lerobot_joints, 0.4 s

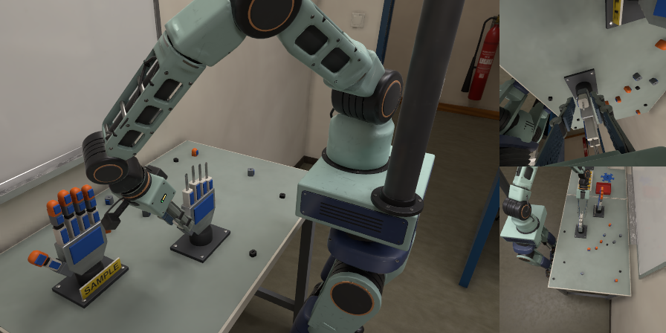R joints -74 52 -32 100 2 59 -44, 351 233 124, 1 -57 -82, 100 1 0, 38. Torso joints 434. Base. Camera -124 759 644, 42 -77 -48, -87 -49 1
{"j1.pos": -74.4, "j2.pos": 52.1, "j3.pos": -31.7, "j4.pos": 100.1, "j5.pos": 1.9, "j6.pos": 59.3, "j7.pos": -44.3, "grip.pos": 28, "t1.pos": 434.2, "forward.pos": 0.0, "left.pos": 0.0, "turn_left.pos": 0.0}

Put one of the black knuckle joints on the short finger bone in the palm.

{"j1.pos": -76.0, "j2.pos": 47.4, "j3.pos": -32.0, "j4.pos": 97.9, "j5.pos": 1.3, "j6.pos": 65.5, "j7.pos": -42.8, "grip.pos": 28, "t1.pos": 434.3, "forward.pos": -0.1, "left.pos": 0.1, "turn_left.pos": 0.0}
